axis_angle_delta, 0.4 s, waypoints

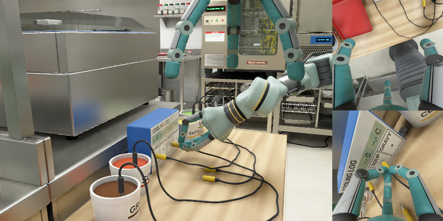R 639 -312 48, 80 -13 -58, -58 9 -81, 3, tips 0 -8 144, 9 6 145, -8 5 145. L 517 44 289, 0 0 -100, 0 -100 0, 142, tips 0 82 147, 71 -41 147, -71 -41 147. Camera 514 453 328, 21 -95 -24, -98 -22 -1

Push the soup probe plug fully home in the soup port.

right position: 1.1 -0.3 0.2; rotation: -0.03 -1.00 0.00 0.7; gripper: 0.0; thumb: 0.0 0.1 0.0; index: -0.5 -0.4 -0.3; middle: 0.4 -0.3 -0.2
left position: 0.1 0.0 -0.1; rotation: 0.03 0.92 0.38 0.2
